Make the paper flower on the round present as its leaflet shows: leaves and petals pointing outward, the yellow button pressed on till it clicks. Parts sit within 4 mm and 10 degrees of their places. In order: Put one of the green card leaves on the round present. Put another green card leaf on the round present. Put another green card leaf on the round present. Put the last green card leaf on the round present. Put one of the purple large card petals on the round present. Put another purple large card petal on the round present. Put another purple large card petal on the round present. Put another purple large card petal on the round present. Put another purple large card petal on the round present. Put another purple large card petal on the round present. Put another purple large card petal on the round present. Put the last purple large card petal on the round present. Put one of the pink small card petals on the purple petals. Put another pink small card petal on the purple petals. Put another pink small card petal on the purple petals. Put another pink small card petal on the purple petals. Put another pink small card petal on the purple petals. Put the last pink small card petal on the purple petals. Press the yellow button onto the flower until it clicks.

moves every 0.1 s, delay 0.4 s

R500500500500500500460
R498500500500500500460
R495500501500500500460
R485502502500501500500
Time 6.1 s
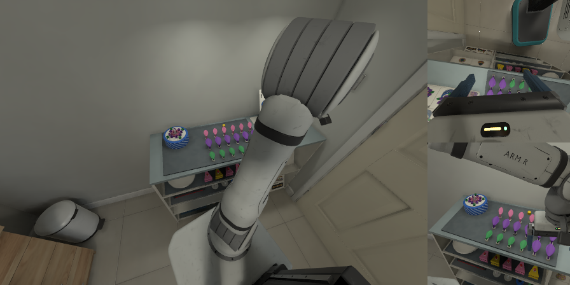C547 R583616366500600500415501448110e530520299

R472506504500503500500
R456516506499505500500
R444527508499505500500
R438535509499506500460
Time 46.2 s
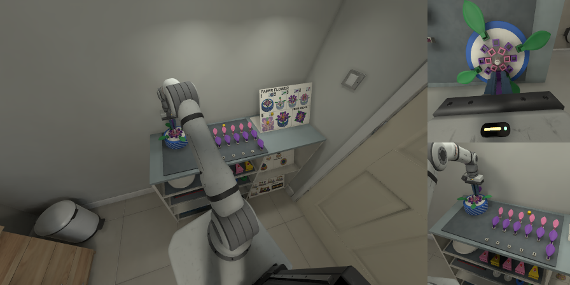C547 R432657428500600499405500467010e474563354

R548496489500501500508
R559499487
R563499486
R564500485499501499500
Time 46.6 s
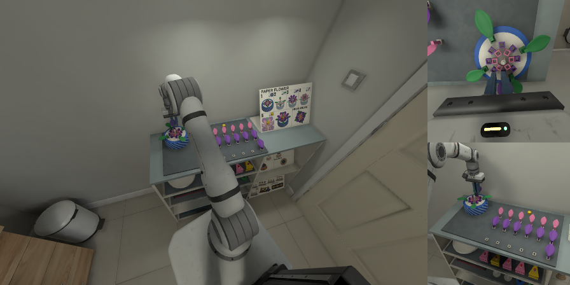C547 R438652427500600499405500468010e477559352

R564499485
R565500485499501499500
R565499485
R565499485499501500500
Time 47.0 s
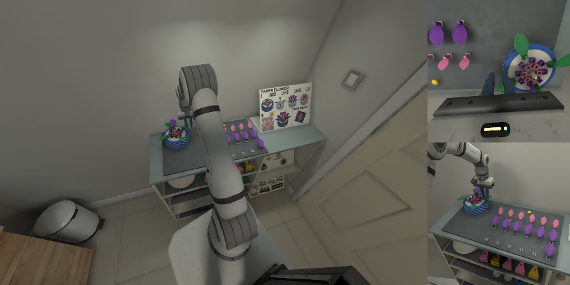C547 R462652422500600499405500468018e488548348

R564500486
R564500486499501499500
R565500485
R565499485500501499500
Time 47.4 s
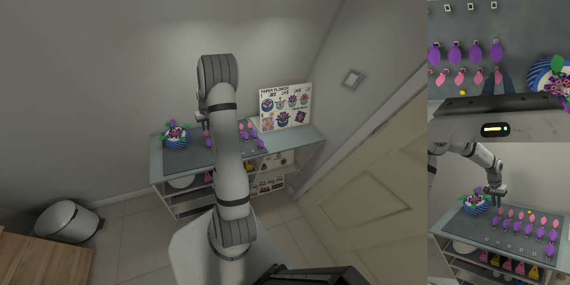C547 R489652416500600498405500470018e501541343

R565499486
R564499486499501500500
R564501486
R565505486499501499500
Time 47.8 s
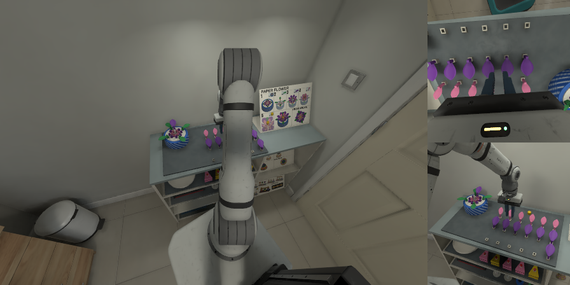C547 R517652411501600497404500471018e514537339

R565510486
R562521486500501499500
R559530487
R548535490499501499500
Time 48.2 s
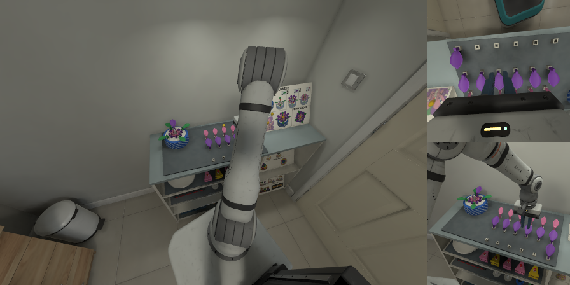C547 R544652405500600496404499472018e526535336

R535533493
R519523496
R508512498
R502504500
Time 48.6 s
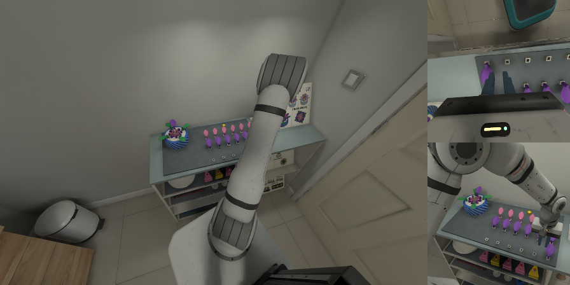C547 R569661399501600496404499473018e539540338

hold
hold
hold
R499505501
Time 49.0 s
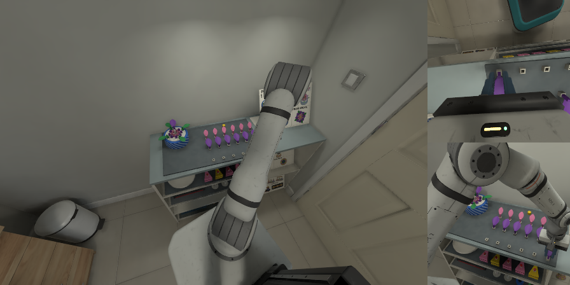C547 R576670398501600495404500473018e546545342

R499510502
R499510502
R500505502500500500482
R500502500
hold
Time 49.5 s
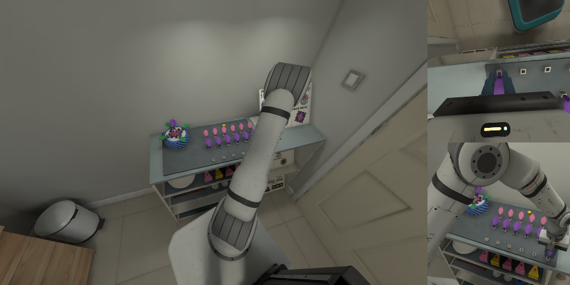C547 R576671398502600495404500474018e546546343

R500500500
hold
hold
R500499501
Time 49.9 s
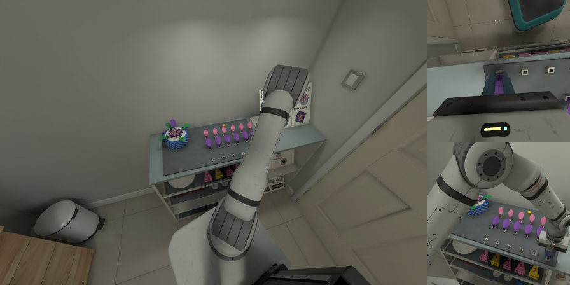C547 R576674399501600495404500474011e547548344

R500496501
R500489501
R497475502501499500500
R493462503
R480453504501497500500
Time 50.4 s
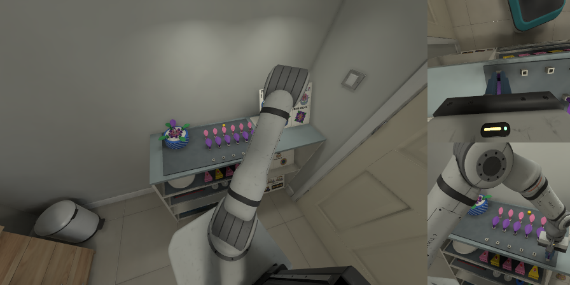C547 R576673398501600495404500474007e547548344

R467451506500494500500
R452456508500492500500
R442464510500491501500
R437478511500490501500
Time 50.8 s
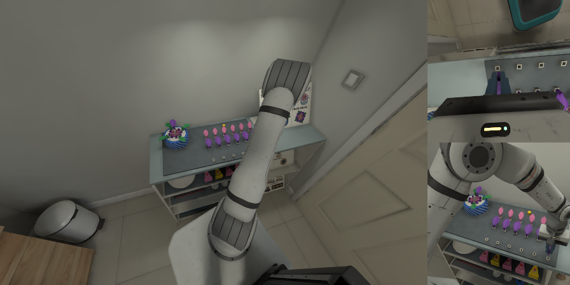C547 R574662399502600496404500473007e544543340

R435490512500489501500
R434498512500489501500
R434500512500489501500
R434501512500489501500
